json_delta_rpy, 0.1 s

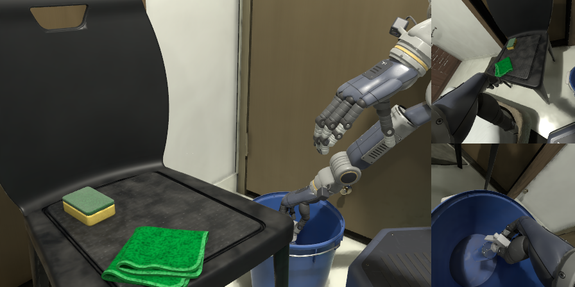R 337 -295 221, 5 4 -100, 86 -52 2, 10, tips 14 33 124, 21 59 125, 4 58 125, -13 55 121, -28 56 109. L 353 80 642, 0 0 -100, -100 0 0, 96, tips 15 12 123, 21 -106 124, 4 -106 125, -13 -107 122, -28 -104 102. Camera 626 703 904, -7 -92 -38, -100 7 0

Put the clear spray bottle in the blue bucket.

{"right": {"position": {"x": 0.0, "y": -0.3, "z": -5.8}, "rotation": {"roll": -0.1, "pitch": 0.1, "yaw": 0.3}, "grip": 0.00}}
